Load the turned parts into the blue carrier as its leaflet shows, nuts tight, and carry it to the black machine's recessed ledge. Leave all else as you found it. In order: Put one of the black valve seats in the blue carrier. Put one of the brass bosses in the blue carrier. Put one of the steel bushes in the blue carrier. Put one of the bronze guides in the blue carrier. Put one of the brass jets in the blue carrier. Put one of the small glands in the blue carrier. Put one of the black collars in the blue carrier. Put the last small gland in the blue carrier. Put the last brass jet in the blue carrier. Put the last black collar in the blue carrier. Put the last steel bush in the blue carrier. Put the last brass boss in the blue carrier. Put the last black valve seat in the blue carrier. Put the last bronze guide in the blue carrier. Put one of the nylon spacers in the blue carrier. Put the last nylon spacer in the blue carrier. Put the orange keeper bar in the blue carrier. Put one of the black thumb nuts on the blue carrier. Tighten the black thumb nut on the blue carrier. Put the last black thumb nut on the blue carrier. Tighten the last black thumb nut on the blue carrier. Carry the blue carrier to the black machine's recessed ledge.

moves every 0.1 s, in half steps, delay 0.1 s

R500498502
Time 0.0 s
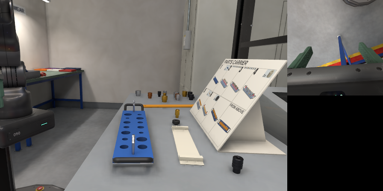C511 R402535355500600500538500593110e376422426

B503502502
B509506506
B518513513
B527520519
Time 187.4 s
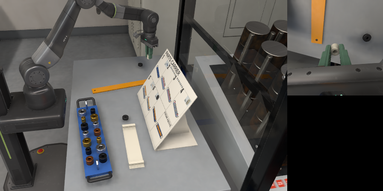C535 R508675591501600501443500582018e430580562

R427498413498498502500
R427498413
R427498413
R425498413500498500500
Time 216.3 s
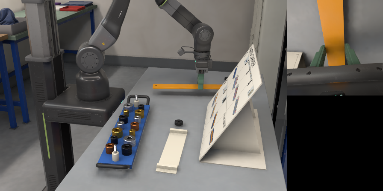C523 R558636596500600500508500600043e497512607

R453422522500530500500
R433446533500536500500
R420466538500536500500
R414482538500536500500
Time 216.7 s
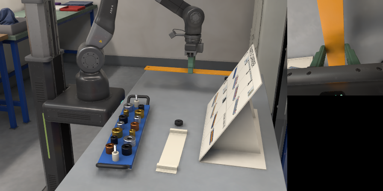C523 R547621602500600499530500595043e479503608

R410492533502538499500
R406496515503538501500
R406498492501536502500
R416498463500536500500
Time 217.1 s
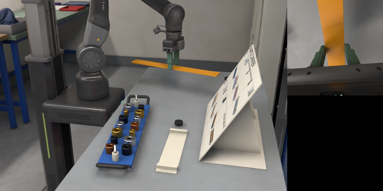C523 R528620607500600500556500583043e462498608

R429498440500536500500
R443498424501536502500
R454498414501536502500
R463498409498538501500
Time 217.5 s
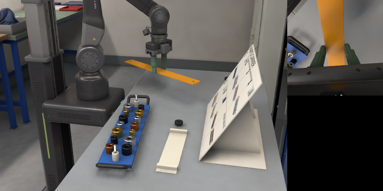C523 R513620593500600501576500565043e449497604

R467498408498538501500
R470498407498536501500
R470498407498536501500
R470498407498536501500
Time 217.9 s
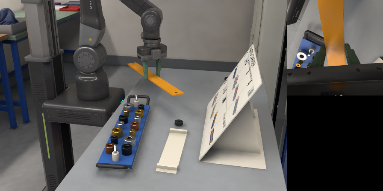C523 R506620574500600501591500541043e446496602

R470498407498536501500
R470498405498538501500
R468498405498538501500
R468498405498536501500
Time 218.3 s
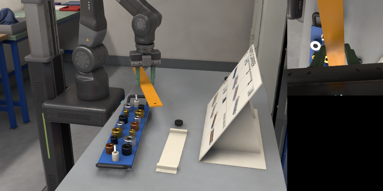C523 R499620554500600501599500513043e449497599

R470498405498534501500
R469498403498530501500
R467498402498522501500
R466498400
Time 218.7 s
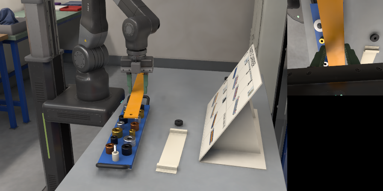C523 R492620534501600501599500489043e454498591

R466500400498502501500
R470510411
R476522430
R485530456
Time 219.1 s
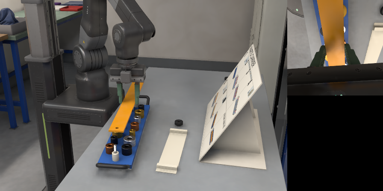C523 R486622514500600500599500486043e459500579

R494532481
R499520496
hold
hold
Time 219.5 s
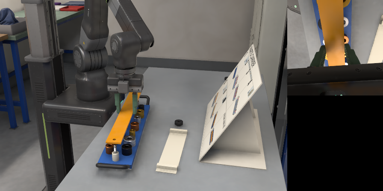C523 R484627510500600500599500486043e462503572

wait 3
R501496502
R501498504
R501498504
hold
hold
R501498502
R501502504
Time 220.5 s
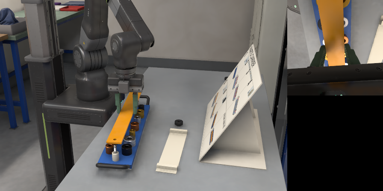C523 R485627510500600500599500487043e462503572

R501506504
R499508503
R499508503
R499508503
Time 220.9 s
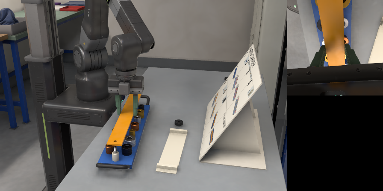C523 R485629510500600500599500487043e463503571

R501508502
R501508502
R501508502
R499508503
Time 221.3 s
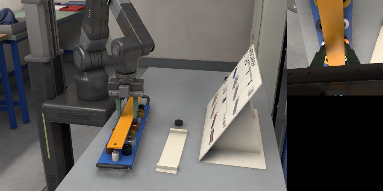C523 R485632510500600500599500486043e464504569

R499508503
R499508503
R501508502
R501508502
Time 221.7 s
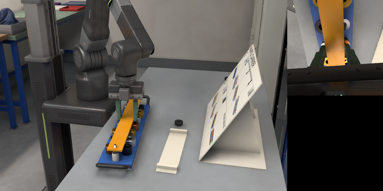C523 R485634510500600500599500487043e465505568

R499508503
R499508503
R499506503
hold
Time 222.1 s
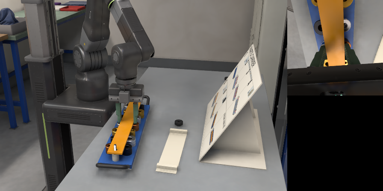C523 R485636510500600500599500487043e466506566

hold
hold
R501498502500500500514
R501500502500500500511
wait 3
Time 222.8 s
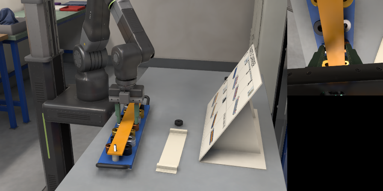C523 R485637510500600500599500487057e467506566

hold
R501484504
R504460507500498500500
R518450523500490500500
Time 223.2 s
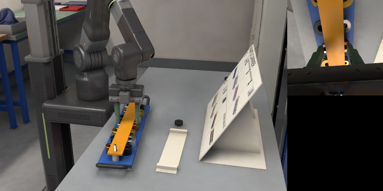C523 R485636511500600500599500487054e466506567

R543460551500476500500
R560474572500466500500
R568488582500464500500
R573498583500464500500
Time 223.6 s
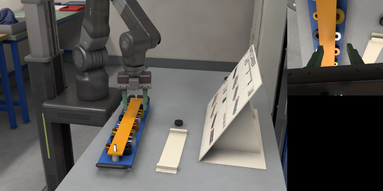C523 R493627520500600500600500502054e464502577

R573500585500462500500
R573500585502462499500
R571500586502462499500
R571500584502462499500
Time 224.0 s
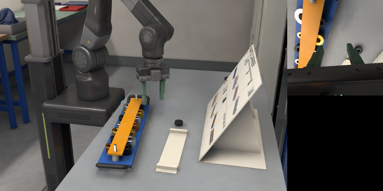C523 R509627538500600499596501529054e467501586

R573500583501464497500
R573500583501464497500
R573500585500462500500
R573500585500462500500
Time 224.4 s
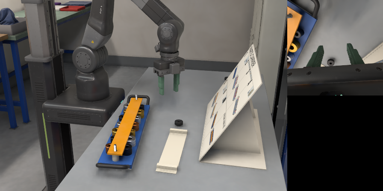C523 R524627556500600500584500554054e472501592

R573500583502462499500
R573500583502462499500
R573500583502464499500
R573500583502464499500
